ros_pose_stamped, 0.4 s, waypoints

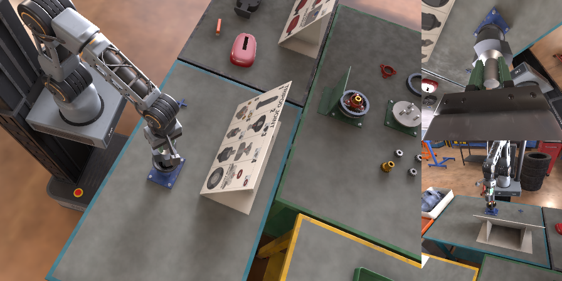R 417 -118 250, 0 0 -100, -67 -74 0, 26. Base. Camera 582 -511 1150, -3 44 -90, 97 24 9
pose: {position: {x: 0.4170, y: -0.1181, z: 0.2500}, orientation: {x: 0.933, y: -0.360, z: -0.001, w: 0.001}}
gripper: {position: 0.0258}
base: {forward: 0.0000, left: 0.0000, turn_left: 0.000}

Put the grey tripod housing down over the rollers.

pose: {position: {x: 0.4112, y: -0.1087, z: 0.2463}, orientation: {x: 0.933, y: -0.360, z: -0.001, w: 0.001}}
gripper: {position: 0.0000}
base: {forward: 0.0001, left: 0.0000, turn_left: 0.000}
